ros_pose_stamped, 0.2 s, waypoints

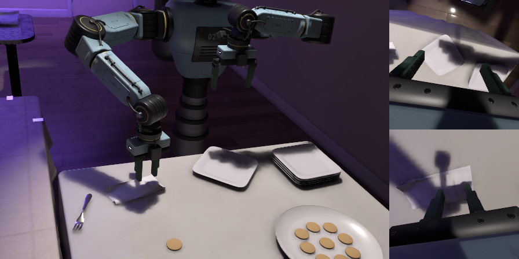R 488 -337 40, -1 1 -100, -25 97 1, 40. L 355 -37 245, 0 0 -100, 0 100 0, 110. Camera 1390 -621 737, -79 37 -49, 36 93 11
right_pose: {position: {x: 0.4878, y: -0.3373, z: 0.0399}, orientation: {x: 0.127, y: -0.992, z: -0.004, w: 0.004}}
right_gripper: {position: 0.0398}
left_pose: {position: {x: 0.3550, y: -0.0366, z: 0.2445}, orientation: {x: 0.000, y: 1.000, z: 0.000, w: 0.000}}
left_gripper: {position: 0.1100}

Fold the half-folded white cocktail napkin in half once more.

right_pose: {position: {x: 0.4814, y: -0.3219, z: 0.0500}, orientation: {x: 0.127, y: -0.992, z: -0.004, w: 0.006}}
left_pose: {position: {x: 0.3551, y: -0.0368, z: 0.2443}, orientation: {x: 0.000, y: 1.000, z: 0.000, w: 0.000}}
